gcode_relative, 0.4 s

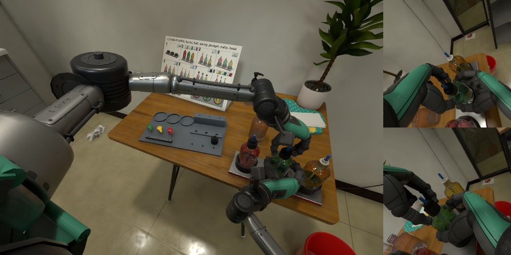R 506 -57 837, 96 11 -26, 11 -99 0, 54, tips 15 8 124, 24 77 125, 7 78 125, -10 43 56, -22 42 51. L 510 -50 888, 3 0 -100, -48 88 -1, 39, tips 15 -20 124, 24 -74 125, 6 -74 125, -10 -40 66, -22 -39 59. Base. Head 27 39. Camera 128 39 1303, 61 35 -71, 45 -89 -5

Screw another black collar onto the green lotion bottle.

T1 G91 G1 X0.0 Y0.0 Z0.0 A0.0 B0.0 C0.0 S39.7
T2 G91 G1 X-0.7 Y-0.2 Z0.5 A0.2 B-0.2 C25.4 S28.6
T2 M100 (thumb) -0.4 -4.9 0.0
T2 M100 (index) 0.0 5.0 0.0
T2 M100 (middle) 0.0 5.8 0.0
